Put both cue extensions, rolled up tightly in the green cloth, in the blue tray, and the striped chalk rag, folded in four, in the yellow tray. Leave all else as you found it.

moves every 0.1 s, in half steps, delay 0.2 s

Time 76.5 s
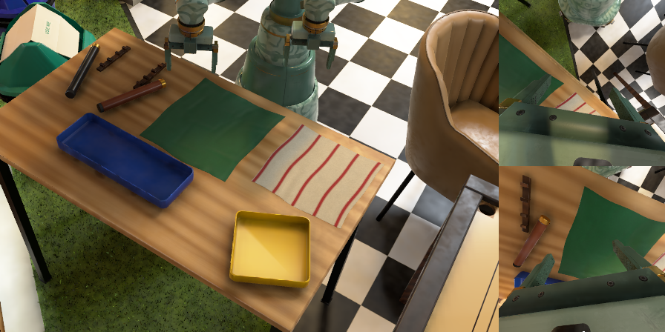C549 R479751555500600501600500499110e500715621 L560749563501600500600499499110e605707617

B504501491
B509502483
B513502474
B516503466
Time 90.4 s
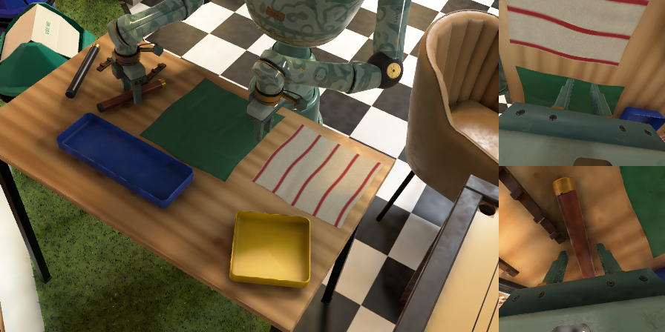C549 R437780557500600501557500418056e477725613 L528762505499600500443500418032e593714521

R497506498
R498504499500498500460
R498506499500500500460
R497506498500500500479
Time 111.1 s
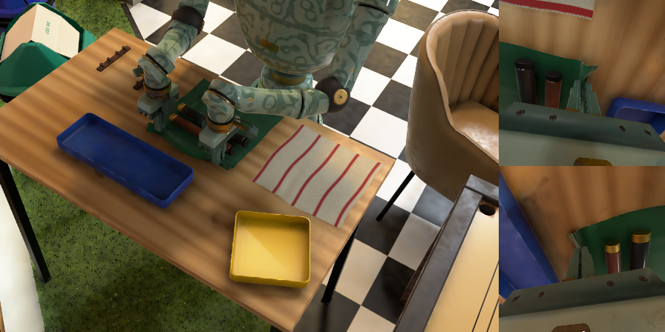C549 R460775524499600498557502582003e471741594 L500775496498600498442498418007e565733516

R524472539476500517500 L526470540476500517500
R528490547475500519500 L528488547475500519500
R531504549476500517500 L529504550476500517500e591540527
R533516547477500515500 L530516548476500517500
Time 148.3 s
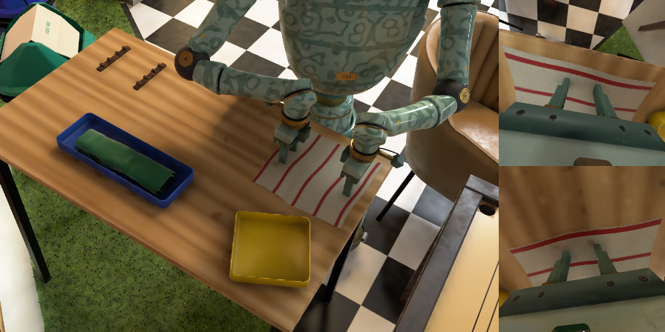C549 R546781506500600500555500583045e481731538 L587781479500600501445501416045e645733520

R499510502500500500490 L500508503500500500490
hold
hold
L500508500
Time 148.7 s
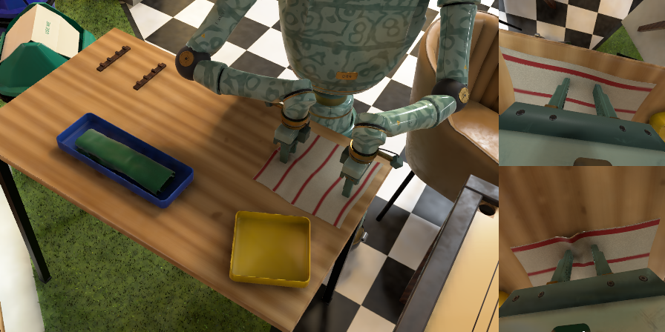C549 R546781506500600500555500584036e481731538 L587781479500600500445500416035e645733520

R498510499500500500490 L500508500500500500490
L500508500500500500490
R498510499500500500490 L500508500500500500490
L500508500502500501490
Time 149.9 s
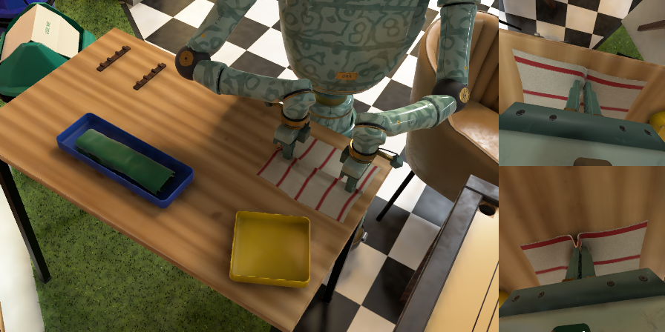C549 R546781506501600500554500584003e481731538 L586781479500600500445500416009e645733520

R499502502 L500502500
R499500502 L500498500
R499496502 L502494501500500500495
hold
hold
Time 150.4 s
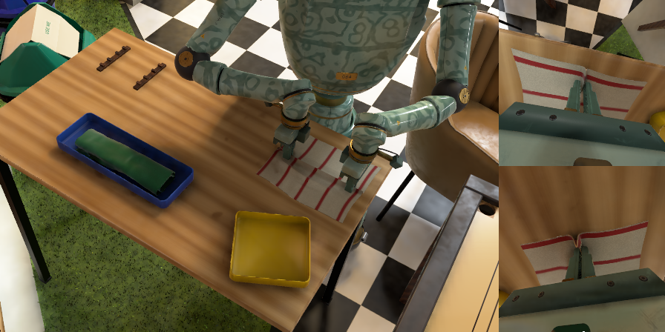C549 R546781506501600500554500584003e480731538 L586781479500600500445500417008e646733520

R500498500
hold
hold
R500500500
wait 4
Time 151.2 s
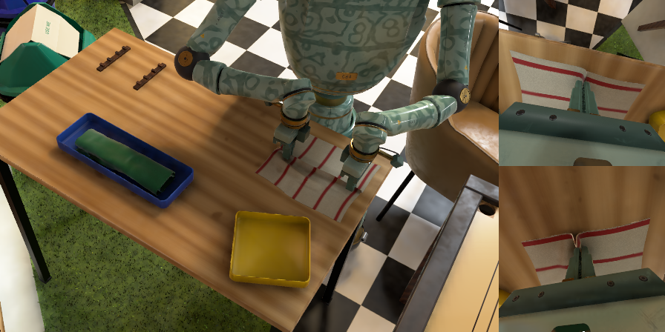C549 R546781506501600500555500584003e480730538 L587780479500600500445500417002e646733520

hold
L500496503
L502496504
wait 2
R500496500 L500496500
R501482498 L498482499
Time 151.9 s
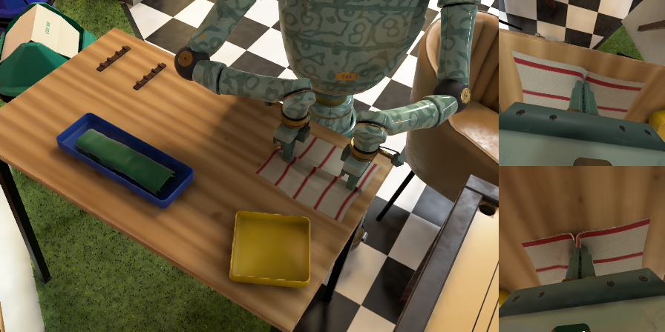C549 R546781506501600500555500584003e480730538 L587780480500600500445500416002e646733520

R501464496 L496464499
R497444493 L493444495e493480483
R493430490 L493428490
R487422484502500501500 L487420484
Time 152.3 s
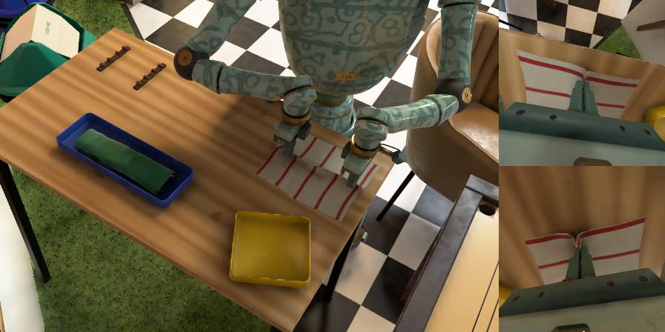C549 R546776505501600500555500584003e479727535 L586775480500600500445500416002e646730518

R483420476 L483420476
R479426468e488450469 L479426468
R475438463 L475438463
R475458463498500503500 L475458463496500502500
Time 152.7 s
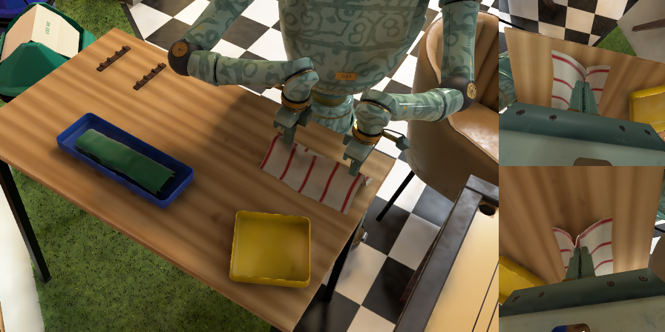C549 R543759501500600500555500584003e476716527 L583758475500600500445500416002e643720510

R480480469494500505500 L480480469492500504500
R495506489488500506500 L494506491487498508500
R509526511484500508500 L506526512485498511500e526550528
R520542531482500512500 L521544529482500512500
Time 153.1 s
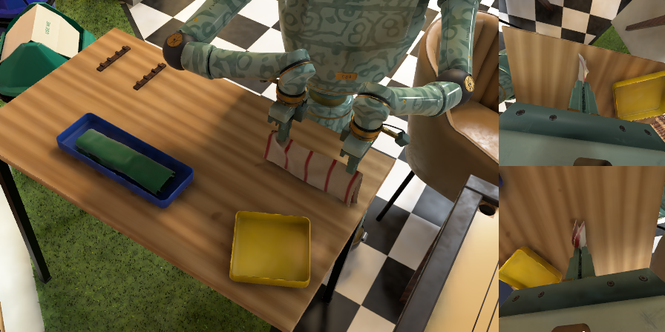C549 R538752493498600497555504584003e475712526 L579751468498600497445496416002e639717508

R526552540481500513500 L526552540482500512500
R530556548482500512500e531550512 L530558548482500512500
R533558550483500510500 L532560552485500511500
R535556551486500510500 L534558553486500510500
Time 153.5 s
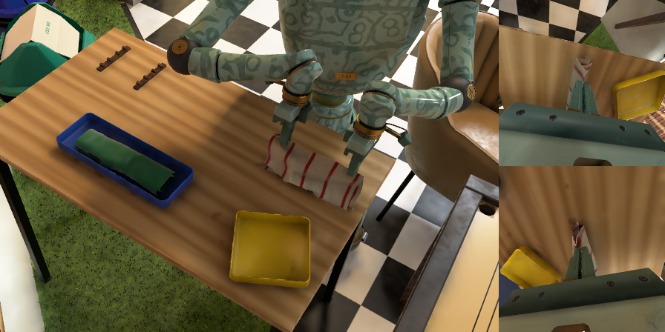C549 R542762500490598484554519582003e480720528 L583761474490598484447481418002e650731519

R535552551487500508500 L533554550487500508500
R529544545488500506500 L529544545490500507500
R522536538488500506500 L523536536490500507500
R515526528491500506500 L516526526491500506500
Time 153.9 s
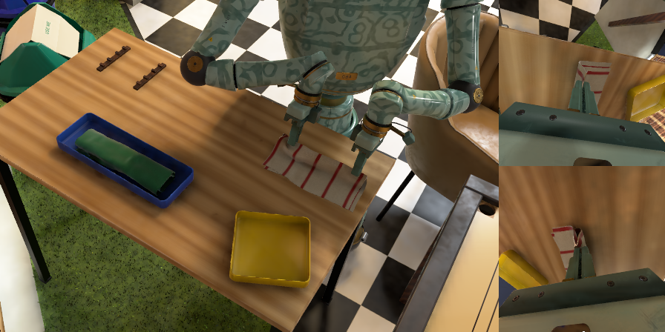C549 R550774511483595473552532579003e488730530 L590773486482595473449468421002e663741532

R510516517495500504518 L510516517495500504518
R506508509 L506508509
R503504507503500500504 L503504507501500498508
R508504513513500492500 L508504513513500492500
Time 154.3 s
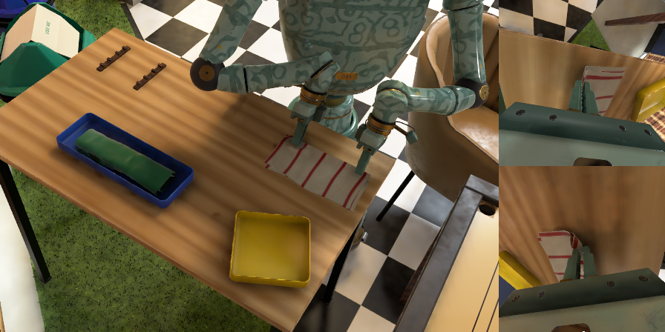C549 R552778516480593468551537578021e491734532 L593777490480593469450463422021e668743537

R514504522526500484500 L514504522526500484500
R518500527532500479500 L518500527532500479500
R521494529532500479504 L521494529533502477506
R518474523520500485500 L528476522523502485500e497482473
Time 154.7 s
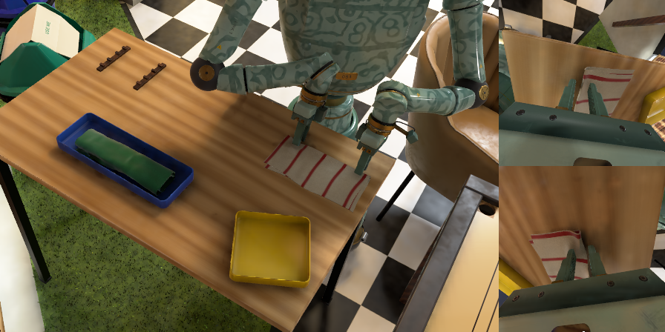C549 R554779519487597481553524581025e489733533 L595778493487597480447476418025e665741534

R515454510509504494500 L533456516511500491505
R515446496501522498500 L534446511
R517448483501544498505 L532442510504500498505
R516456467502564497500e517462451 L532442510505500496500
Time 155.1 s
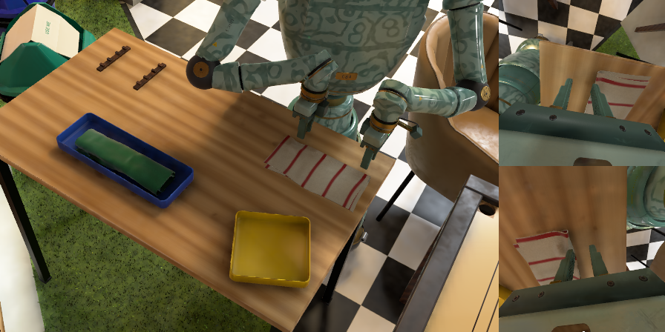C549 R558773522495600493557508582029e490729527 L601772498496600493445492417036e668736528

R517464456502578494500e516464460 L529440511505500496505
R516474450502582494500e513468468 L526438511505500496500
R515480447502582494505e512470472 L525438513505500496504
R514486446501578496500e511476478 L522442513
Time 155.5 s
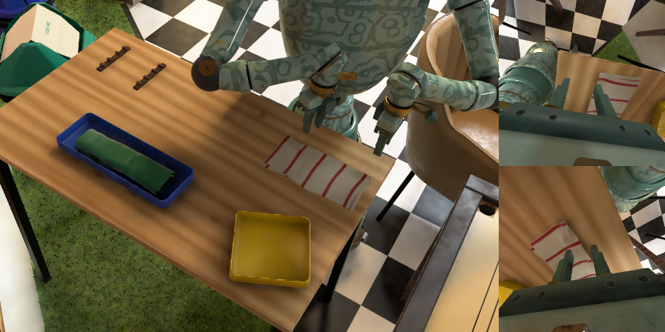C549 R562764515496600496589506545034e493721518 L607760500497600495445495416046e675726521

R514490446501576496500e510482483 L521444512504500498504
R513494448501572496500e509488487 L517446510504500498500
R511496449501570496504 L515450510504500498500
R511498454501566496500 L512456511504500498500
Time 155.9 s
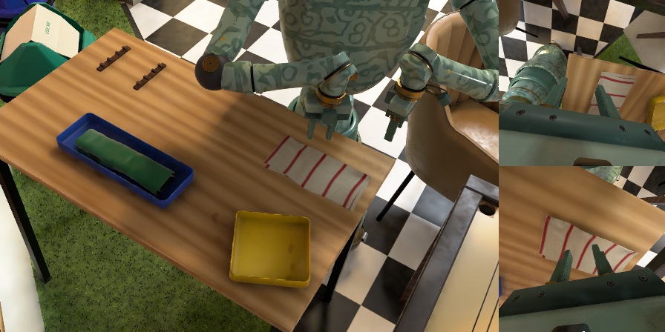C549 R565762503497600499599503489039e496717514 L611748502499600497445497416054e680714515

R509500460499558494500 L511462508504500498500
R505500476500534497500 L507476505
R501498491498512499500 L502490504501500498503
L499498502500500500500
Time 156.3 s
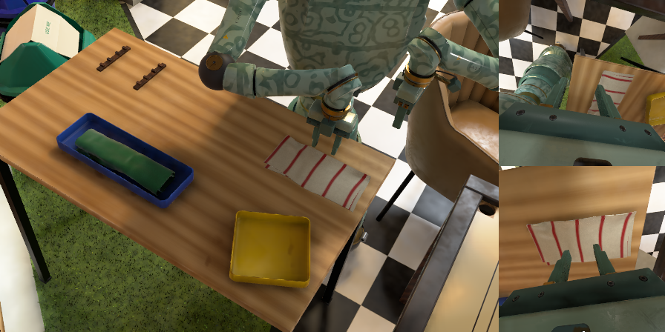C549 R567762494500600500585500447043e497714512 L614739504500600500445500416054e682705512

hold
L500500500
hold
hold
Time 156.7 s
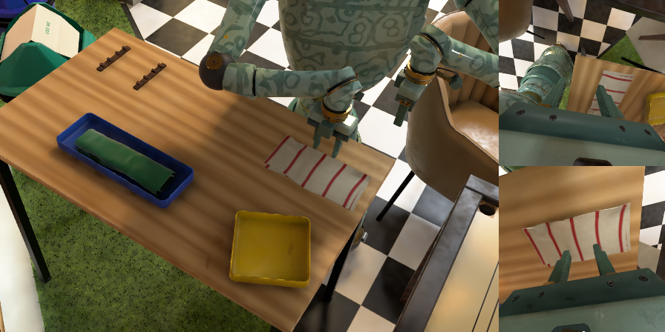C549 R567761493500600500584500445043e497714512 L614739504500600500445500416057e682705512

hold
R495534511500500500484e496530519
R492566519e496550534
R502570526e503550534
R512556528e512540525
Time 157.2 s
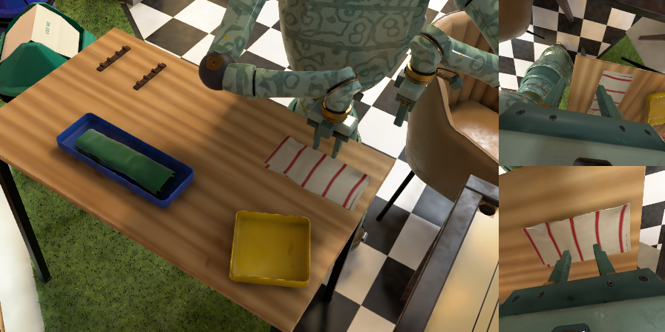C549 R566766495500600500584500445027e497720515 L614739504500600500445500416057e682705512

R519542528
R516530526
R514520525
R515514523
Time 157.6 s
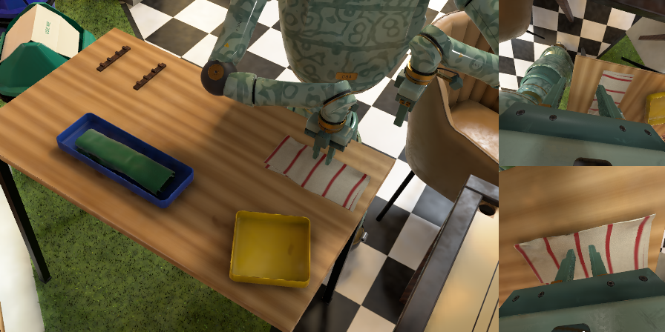C549 R569777500500600500584500445027e499726520 L614739504500600500445500416057e682705512

R515512523
R512510518
R506506512
hold
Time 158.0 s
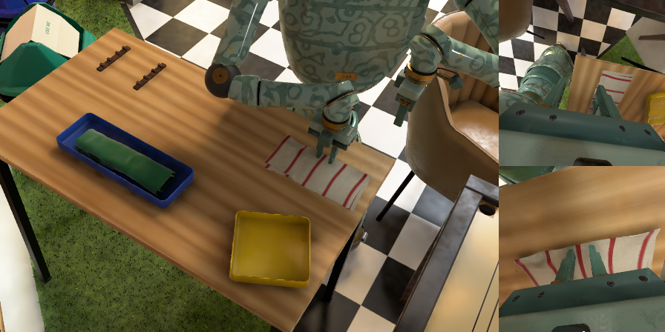C549 R572781505500600500584500445027e501729521 L614739504500600500445500416057e682705512

R502488504
R500470500500502500508
R490446486
R478428469500500500509
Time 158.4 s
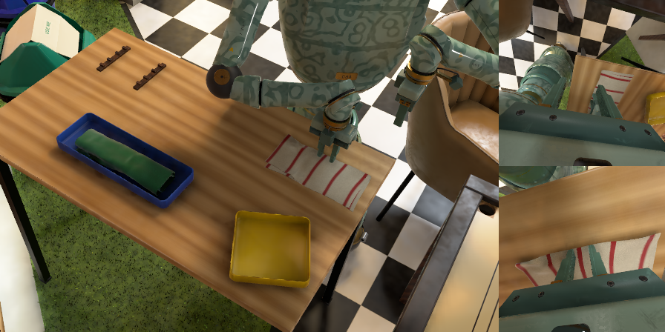C549 R572779506500600499584500445027e501727519 L614739504500600500445500416057e682705512

R466424451
R462432443e472452480
R473460459
hold
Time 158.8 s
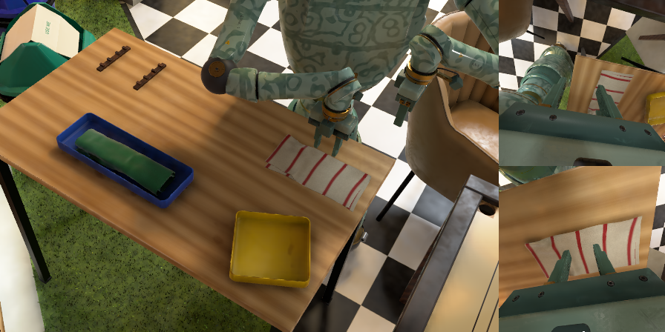C549 R567765498500600499583499445043e496717514 L614739504500600500445500416057e682705512

hold
hold
R497516498
R495536494500498500500
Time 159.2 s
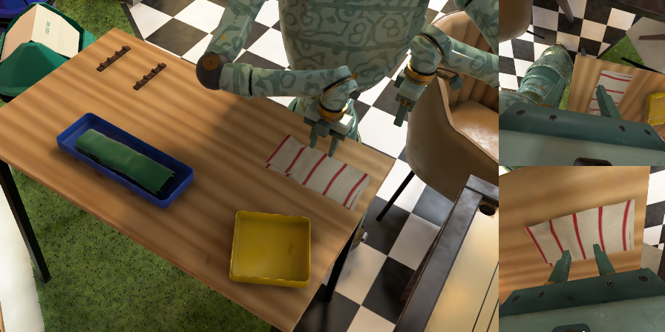C549 R565762495500600499583500445043e495716514 L614739504500600500445500416057e682705512

R495546494
R496546492
R496548495
R495546497e505532523
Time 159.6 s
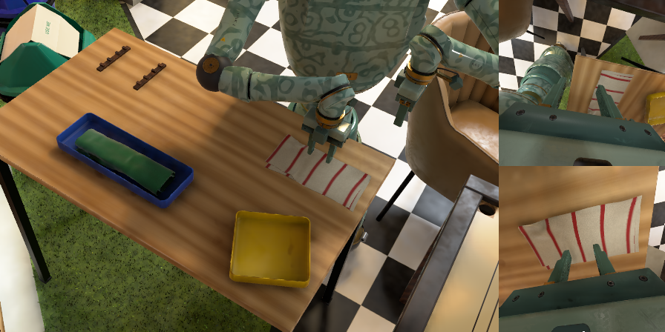C549 R564769493500600500584500446043e496721517 L614739504500600500445500416057e682705512

R497542498
R500536497
R501528498
R500518500
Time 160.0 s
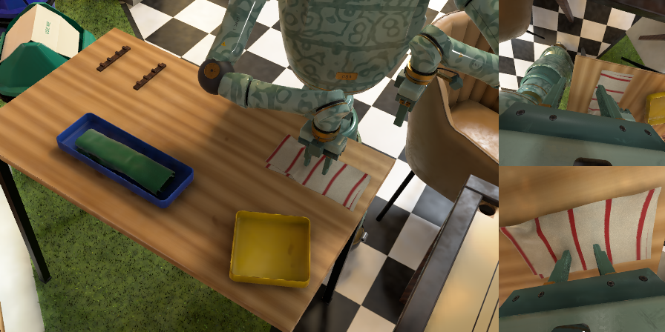C549 R563779492500600500584500446043e497727521 L614739504500600500445500416057e682705512

R499510502500500500497
R499510502500500500490
hold
hold
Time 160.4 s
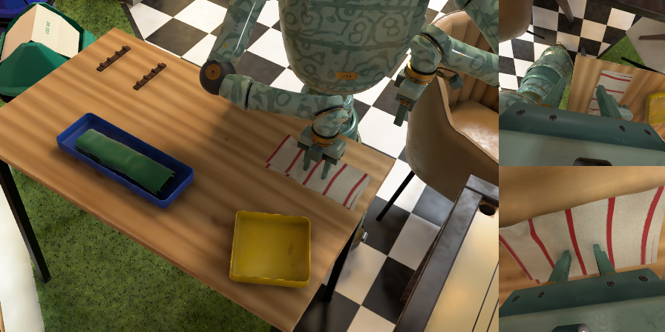C549 R563781492500600500584500446034e497727521 L614739504500600500445500416057e682705512

hold
R499510502501500498490
R499510502501500498490
R499510502500500500500
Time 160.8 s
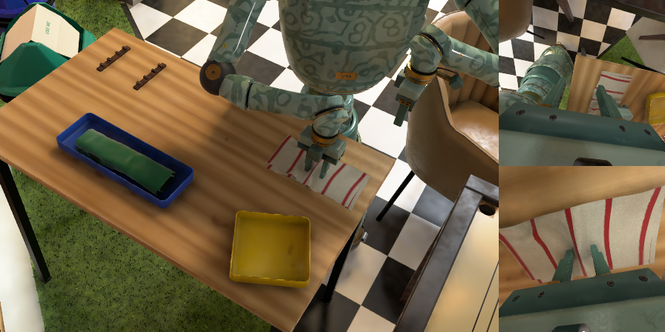C549 R563781492500600500584500446024e497727521 L614739504500600500445500416057e682705512

hold
R499510502500500500492
hold
hold
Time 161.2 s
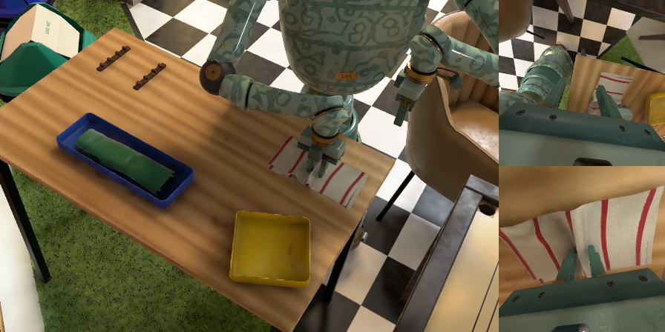C549 R563781492500600499584500446018e497727521 L614739504500600500445500416057e682705512

hold
R499510502500500500492
hold
hold
hold
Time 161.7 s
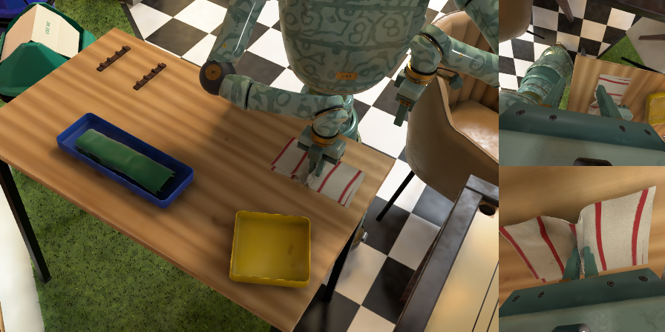C549 R563781492500600499584500446009e497727521 L614739504500600500445500416057e682705512

R499510502502500501495
R499508502502500501495
R498506503
R498504503
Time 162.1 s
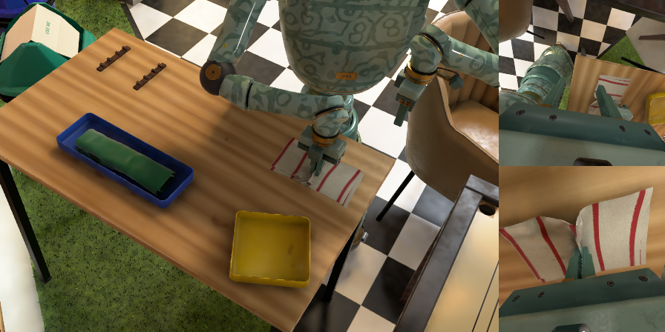C549 R563781492500600499584500446004e497727521 L614739504500600500445500416057e682705512

R498502503
R498498503501500498490
R499496502
hold
hold
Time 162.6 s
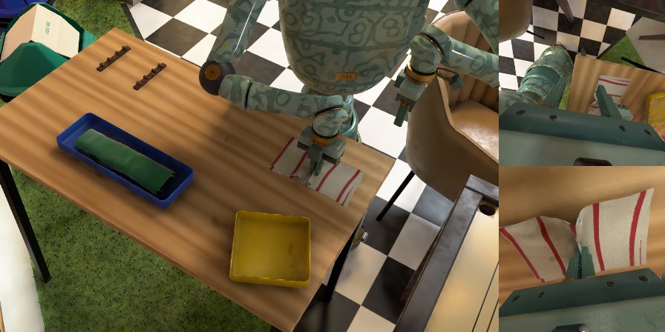C549 R563781492500600500584500446003e497727521 L614739504500600500445500416057e682705512

hold
R499476502
R499450502
R499430502
R499428502
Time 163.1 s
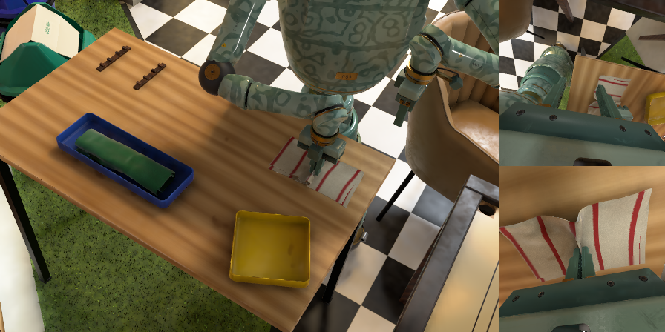C549 R563777492501600500584499446003e496724520 L614739504500600500445500416057e682705512

R500452500
R500482500
hold
hold
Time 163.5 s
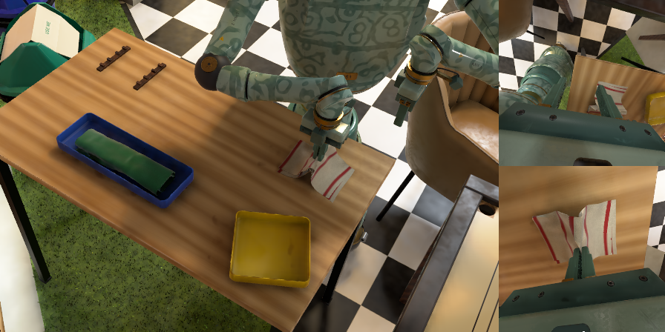C549 R563766492501600500584499446003e494718515 L614739504500600500445500416057e682705512

hold
R500460500
R498420499499496502500e499448470
R494402491497478508500e502432462
